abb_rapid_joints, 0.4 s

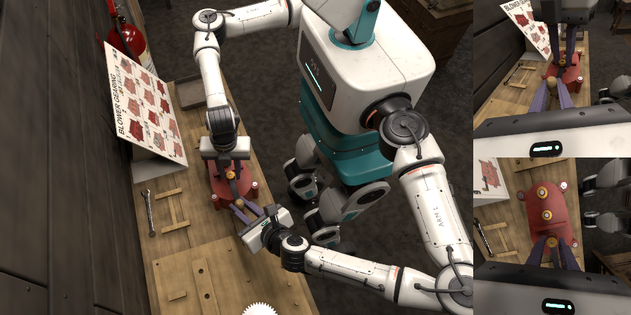R joints 93 2 -95 87 -87 85 14, 405 64 943, 0 0 -100, -95 32 0, 34. L joints 74 83 -97 121 133 -29 -70, 410 173 955, 30 -79 -53, -94 -35 0, 23. Torso joints 387. Base. Camera 459 559 1824, -8 -52 -85, -96 27 -7
T_ROB_R: MoveAbsJ [93.0,2.1,-95.3,87.5,-86.7,84.9,13.6], vmax, fine, tool0;
T_ROB_R: g_MoveTo 34.5;
T_ROB_L: MoveAbsJ [74.0,82.9,-97.3,120.8,133.3,-29.4,-70.1], vmax, fine, tool0;
T_ROB_L: g_MoveTo 23.2;
Set_torso [387.4];
Set_base [0.0,0.0,0.0];

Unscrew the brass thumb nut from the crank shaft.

T_ROB_R: MoveAbsJ [96.0,1.6,-97.7,87.3,-83.6,82.8,67.8], vmax, fine, tool0;
T_ROB_L: MoveAbsJ [76.5,83.2,-99.1,121.1,133.4,-29.7,-69.7], vmax, fine, tool0;
T_ROB_L: g_MoveTo 0.0;
Set_torso [383.0];
